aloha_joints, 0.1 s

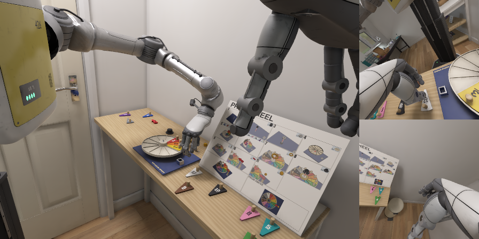R joints 46 83 -12 118 -101 91 -138, 515 -334 438, 0 0 -100, 100 0 0, 104, tips 9 -10 133, 25 112 135, 7 113 135, -11 113 131. L joints 65 54 -79 94 122 -70 -94, 536 194 91, -4 -5 -100, 69 72 -6, 17, tips 16 -34 134, 26 -67 136, 7 -67 135, -11 -44 71. Torso joints 823. Base. Camera 359 -524 519, 17 91 -38, 99 -16 5
[1.134, 0.939, -1.386, 1.645, 2.135, -1.214, -1.635, 0.16, 0.016, -0.034, 0.134, 0.026, -0.067, 0.136, 0.007, -0.067, 0.135, -0.011, -0.044, 0.071, 0.794, 1.450, -0.208, 2.063, -1.768, 1.582, -2.407, 1.00, 0.009, -0.010, 0.133, 0.025, 0.112, 0.135, 0.007, 0.113, 0.135, -0.011, 0.113, 0.131, 0.823, 0.000, 0.000, 0.000]

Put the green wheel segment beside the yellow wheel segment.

[1.153, 0.861, -1.404, 1.664, 2.095, -1.019, -1.387, 0.17, 0.016, -0.034, 0.134, 0.026, -0.067, 0.136, 0.007, -0.067, 0.135, -0.011, -0.044, 0.071, 0.792, 1.451, -0.206, 2.065, -1.767, 1.581, -2.406, 1.00, 0.009, -0.010, 0.133, 0.025, 0.112, 0.135, 0.007, 0.113, 0.135, -0.011, 0.113, 0.131, 0.823, 0.000, 0.000, 0.000]
